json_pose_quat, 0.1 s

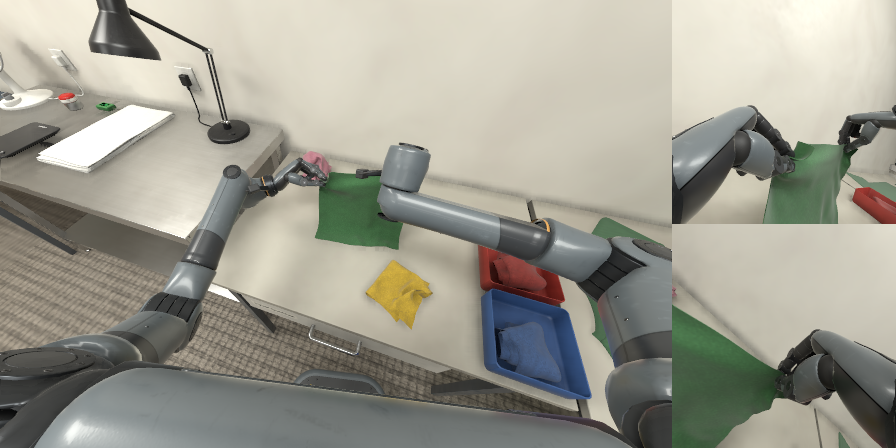R 609 -133 1015, 24 -25 -94, 93 -21 30, 0, tips 20 46 121, 24 57 125, 6 44 123, -14 43 56. L 628 102 976, -7 -96 -28, -86 20 -47, 0, tips 16 -38 125, 24 -51 125, 6 -49 124, -14 -43 56. Base. Head 6 52. Camera 125 8 1420, 61 6 -79, 10 -99 0
{"right": {"position": [0.609, -0.133, 1.015], "rotation": [0.176, 0.779, 0.602, 0.021], "gripper": 0.000, "thumb": [0.020, 0.046, 0.121], "index": [0.024, 0.057, 0.125], "middle": [0.006, 0.044, 0.123], "ring": [-0.014, 0.043, 0.056]}, "left": {"position": [0.628, 0.102, 0.976], "rotation": [0.321, 0.377, -0.706, 0.507], "gripper": 0.000, "thumb": [0.016, -0.038, 0.125], "index": [0.024, -0.051, 0.125], "middle": [0.006, -0.049, 0.124], "ring": [-0.014, -0.043, 0.056]}, "base": [0.000, 0.000, 0.000], "head": [0.104, 0.908]}

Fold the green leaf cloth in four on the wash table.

{"right": {"position": [0.619, -0.135, 1.008], "rotation": [0.176, 0.777, 0.603, 0.028], "thumb": [0.022, 0.074, 0.105], "index": [0.022, 0.037, 0.116], "middle": [0.006, 0.031, 0.113], "ring": [-0.013, 0.043, 0.056]}, "left": {"position": [0.638, 0.101, 0.970], "rotation": [0.313, 0.380, -0.710, 0.503], "thumb": [0.023, -0.080, 0.102], "index": [0.022, -0.028, 0.114], "middle": [0.006, -0.032, 0.113], "ring": [-0.013, -0.042, 0.057]}, "head": [0.102, 0.907]}
